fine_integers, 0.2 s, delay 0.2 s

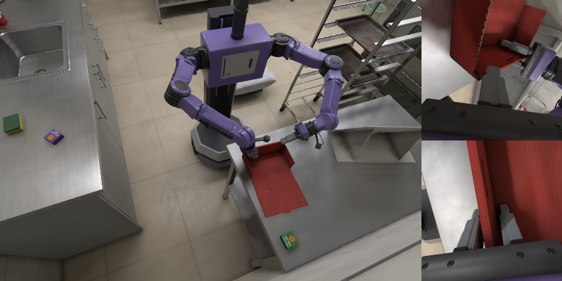R 533 -42 822, 2 42 -91, 100 -2 1, 29. L 542 99 892, -10 -78 -62, 8 -63 77, 0. Base. Camera 961 -439 1802, -49 18 -85, 29 96 3
53323,-4248,82202,-20089,-19690,-4463,2877,54162,9883,89207,22447,429,-1545,0,0,0,0

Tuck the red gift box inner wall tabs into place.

53426,-4079,80986,-19905,-19486,-4548,1575,54340,9866,87699,22670,486,-1681,20,3,0,-1
